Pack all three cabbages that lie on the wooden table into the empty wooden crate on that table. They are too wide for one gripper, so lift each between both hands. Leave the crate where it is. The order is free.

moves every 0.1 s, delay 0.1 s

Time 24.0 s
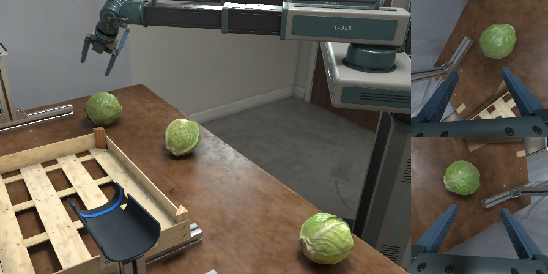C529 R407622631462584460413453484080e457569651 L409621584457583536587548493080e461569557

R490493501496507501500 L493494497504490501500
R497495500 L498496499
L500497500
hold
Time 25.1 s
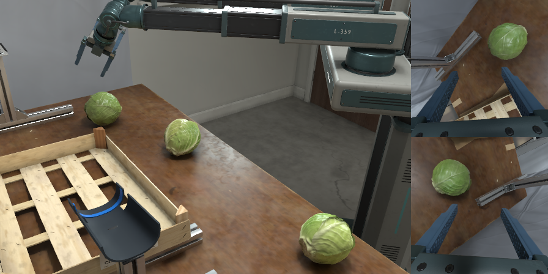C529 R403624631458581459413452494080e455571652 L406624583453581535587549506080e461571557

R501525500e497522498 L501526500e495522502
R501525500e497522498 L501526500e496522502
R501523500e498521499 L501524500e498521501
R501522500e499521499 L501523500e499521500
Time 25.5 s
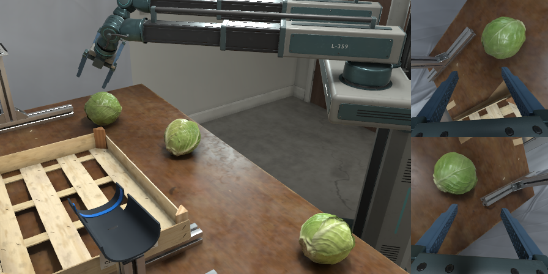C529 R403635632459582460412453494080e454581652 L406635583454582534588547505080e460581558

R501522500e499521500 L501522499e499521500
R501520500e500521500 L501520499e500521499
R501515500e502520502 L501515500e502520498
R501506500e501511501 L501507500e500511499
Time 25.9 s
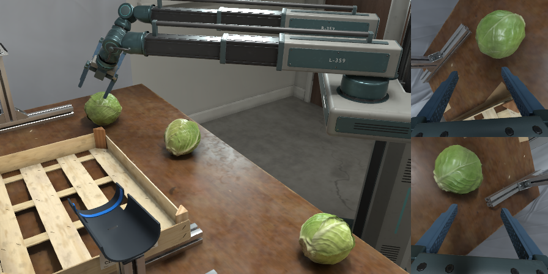C529 R403644632458582460412452494080e455591652 L406644583453581534587548505080e460591557

Re500502500 Le499502500
hold
hold
hold
R501499500 L501500500
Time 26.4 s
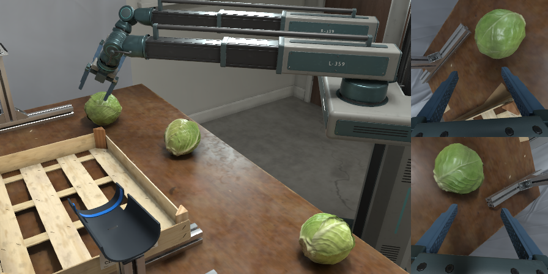C529 R403645632458581459413452494080e455594652 L406645583453581535587549506080e461594557

R501504500e500507500 L501504500e498507500
R501511500e499513500 L501511500e498513500
R501518500e499519499 L501518500e498519500
R501523499e498522498 L501524500e496522501
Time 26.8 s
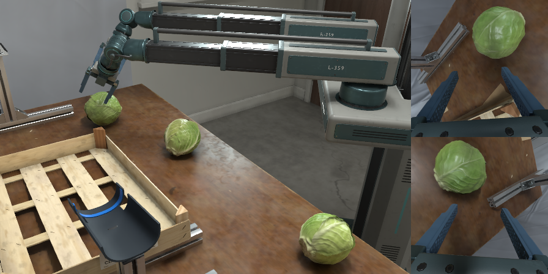C529 R403649632458581459413452494080e455597652 L406649583453581535587549506080e461597557

R501525499e496522497 L501526500e495522502
R501524500e497521498 L500524499e496521501
R501523500e498522500 L501523499e498522500
R501523500e498521500 L501523500e498521501
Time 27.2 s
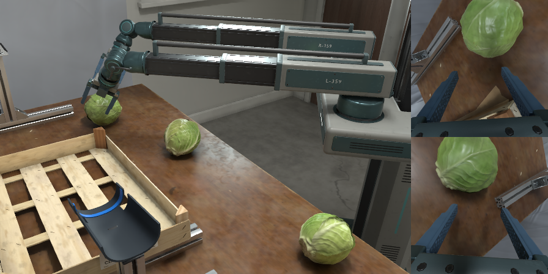C529 R403660631459582460412453494080e454607651 L406660583454582534588547505080e460607558

R501523500e498521500 L501523500e498521501
R501523500e499522500 L500523500e498522501
R501520500e500521501 L501520500e499521499
R501514500e502519502 L501514500e502519498
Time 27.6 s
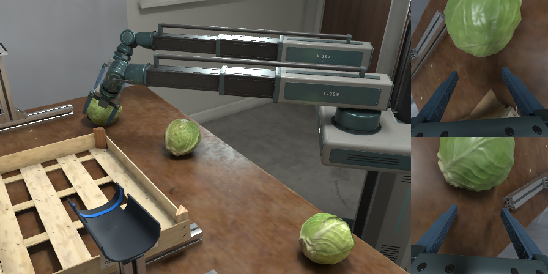C529 R403670631459582460412453494080e454617651 L406670583454582534588548505080e460617558

Re501510502 L501506499e501510499
Le499502500
hold
R500498500
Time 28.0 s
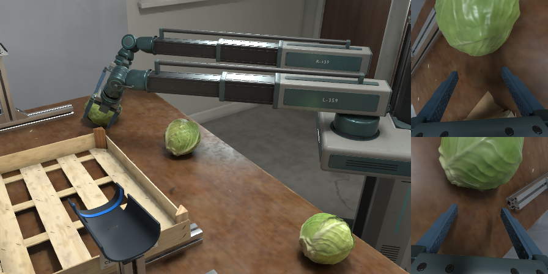C529 R403673631458581459413452494080e455622652 L406673583453581534587549505080e461622557

R500498500
R501498499 L501498501
R503497490 L502497510
R505497479 L503497521
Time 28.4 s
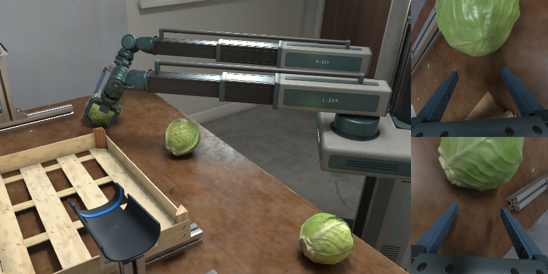C529 R403673631458581459413452494080e455622652 L406673584453581535587549506080e461622557

R507497474 L503498526
R507497475 L503498526
R504497482 L502497518
R502497488 L501497512
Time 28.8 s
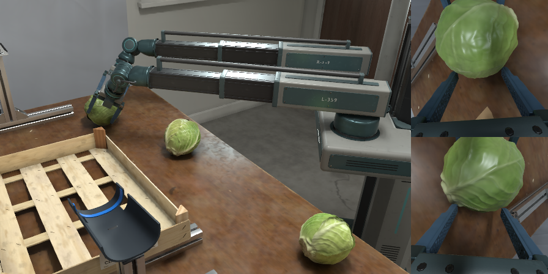C529 R406673622458581460413452494080e457622643 L407673594452581534587549506080e462622566

R501496487 L501497512
hold
L502497511
hold
hold
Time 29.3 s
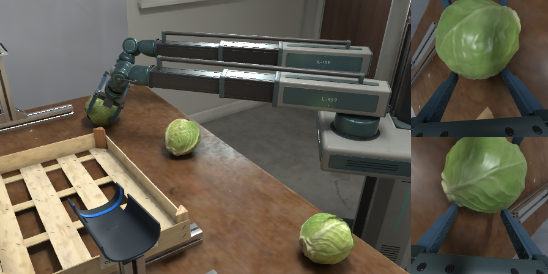C529 R406674621458582461413452494080e458622642 L407673594452581532587549505080e461622567

R500494488 L502495511
R500489488e499493494 L502490511e498493505
R500480488497500501500e499486494 L502482511e498486505
R501472488e500481495 L502474511e499481503
R501467488e501478497 L503469510e500478502
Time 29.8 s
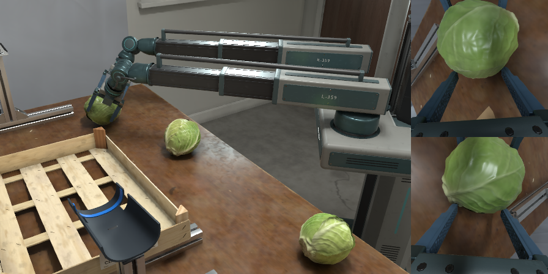C529 R406671621458582462412452494080e458619642 L407671594452582532587549505080e462619568

R501465489e501478498 L502466509e501478500
R500466489e500478498 L502468509e500478501
R500468489e499478497 L502469509e499478502
R500469489e499479496 L502470509e498479503
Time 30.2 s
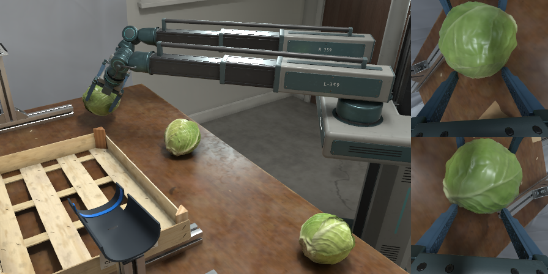C529 R406659621456581461413451494080e459606642 L407659594451581533586550505080e462606567

R501468489e499479497 L502469509e499479503
R501468489e499478497 L502470509e498478503
R501471489e498479496 L502473509e497479504
R501477489e496480494 L502478509e495480505
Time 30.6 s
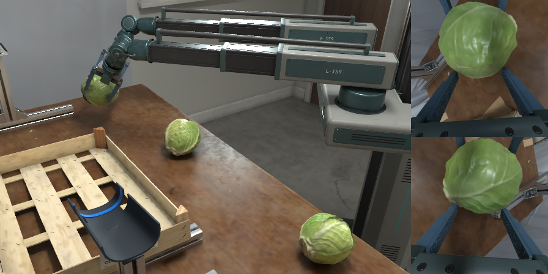C529 R406649621457581461413451494080e459596642 L407649594451581533586550505080e462596567

R501485489e497490495 Le496490504
Re498498496 L502494510
L502496510
hold
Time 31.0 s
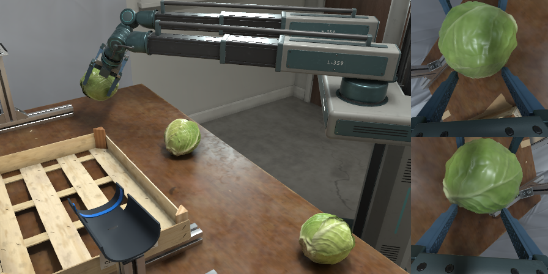C529 R406646621457582462413452494080e458594641 L407646594452582532587549505080e462594568

hold
R501494476497498501500 L504495497503499500500
R502494462497496501500 L506495482503498500500
R503493449497495501500 L509495469503497500500
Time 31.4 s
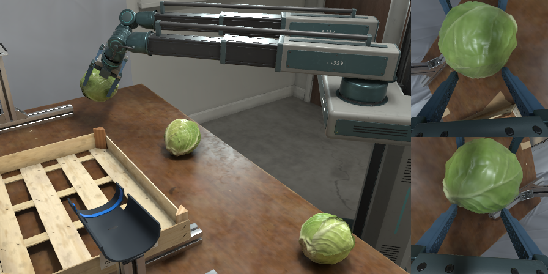C529 R406646615458582461413452492080e458594637 L407646589451582531587549507080e463594563

R504493442497495501500 L510495462503496500500
R504494438497494501500 L510495459503496500500
R504494438497494500500 L510496459502496500500
R505494438497494500500 L510496459502496500500
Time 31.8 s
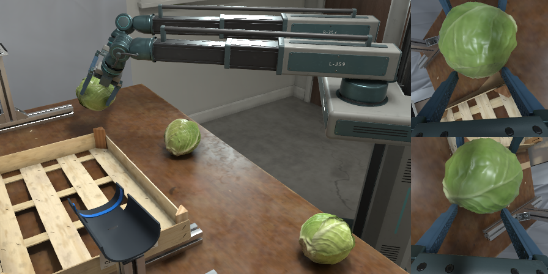C529 R407646597461582459414451486080e458594624 L410645570449581528586549513080e467594551

R505494439497495501500 L510495460502496500500
R505493438497495501500 L510495459502496500500
R504493438497494500500 L509496459502496500500
R504494437497494500500 L509496459502495500500
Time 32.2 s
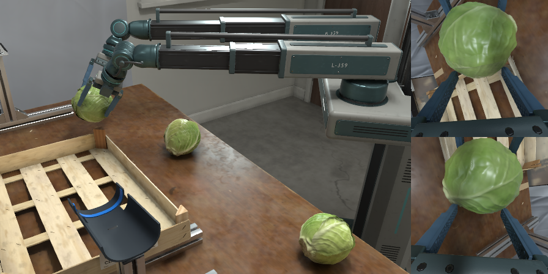C529 R408646572464582456415451478080e457594601 L414645546447582523584549521080e473594531

R505494438497495501500 L509496460502496501500
R506493438496495501500 L509496460502496501500
R506493438496495500500 L509496460501496501500
R506493438496495500500 L509496460501496500500
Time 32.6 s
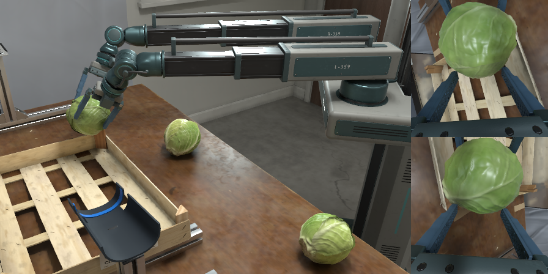C529 R409646549467582454418451471080e456594583 L418645524444581517582550528080e478594515

R506493440496495500500 L509495462502497500500
R505493449496496500500 L508495471502498501500
R505494460496497500500 L506496482502499501500
R504493475 L503496496501500500500
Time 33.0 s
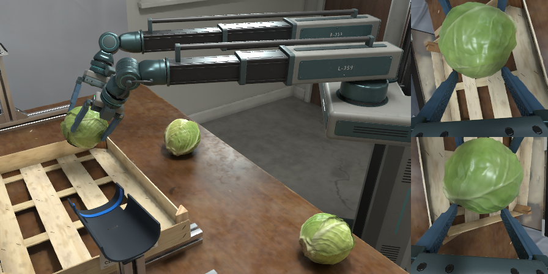C529 R410646533469582452420450466080e455594571 L420645508443581514580550533080e481594505

L501496505
R503493490496500499500
hold
R503494489
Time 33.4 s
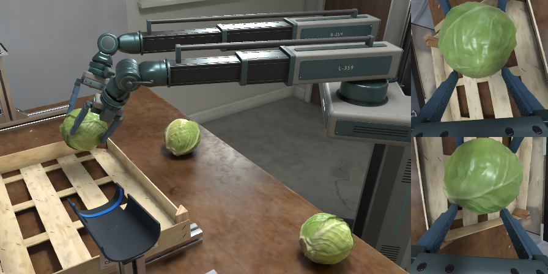C529 R410646530470582452420450465080e454594567 L420645506443581513580550534080e481594502

R503498490e500505495 L501500510e499505502
R503505490e500512496 L501507510e499512502
R503513490e499518495 L501515510e498518502
R503519490e498521493 L501521510e496521502
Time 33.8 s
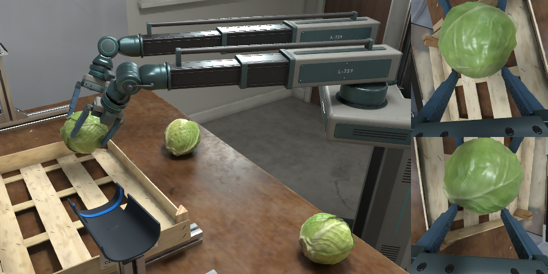C529 R410651530470582452420450465080e454598567 L420650506443581513580550534080e481598502

R503522490e497522492 L501524510e495522503
R503520490e498522493 L501523510e496522503
R503520490e499522494 L501522510e497522502
R503519490e499521495 L501522510e497521502
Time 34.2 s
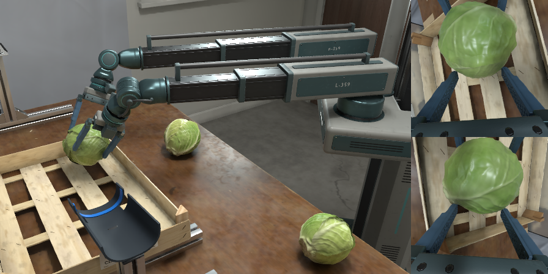C529 R410660530470583453420452465080e454606567 L420659506445582512580549534080e480606503

R503519490e499521495 L501521510e497521502
R503517490e500521496 L501519510e499521502
R503511490e502520498 L501514510e502520501
R502507489e501512496 L500509509e500512501
